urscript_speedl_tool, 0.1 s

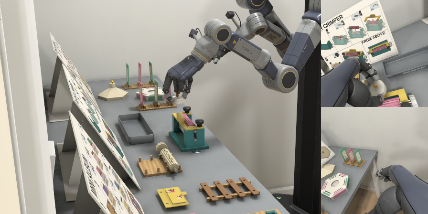R 185 481 2133, -64 74 -22, -29 4 96, 96, tips 15 -12 123, 21 106 124, 4 106 125, -13 107 122, -28 104 102. L 36 480 1617, -9 98 17, 91 1 43, 30, tips 15 -23 124, 23 -68 125, 6 -68 125, -10 -43 56, -22 -42 51. Base. Camera 630, -1 30 95, 100 4 0

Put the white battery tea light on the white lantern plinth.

speedl(in_tool([0.000, 0.000, 0.000, 0.00, 0.00, 0.00]), a=5) # right
rq_move(0) # right
set_thumb([0.000, 0.000, 0.000]) # right
set_index([0.000, 0.000, 0.000]) # right
set_middle([0.000, 0.000, 0.000]) # right
set_ring([0.000, 0.000, 0.000]) # right
set_little([0.000, 0.000, 0.000]) # right
speedl(in_tool([0.246, 0.052, 0.044, -0.14, 0.02, 0.29]), a=5) # left
rq_move(214) # left
set_thumb([0.000, 0.000, 0.000]) # left
set_index([0.000, 0.000, 0.000]) # left
set_middle([0.000, 0.000, 0.000]) # left
set_ring([0.000, 0.000, 0.000]) # left
set_little([0.000, 0.000, 0.000]) # left
set_base([0.000, 0.000, 0.00])
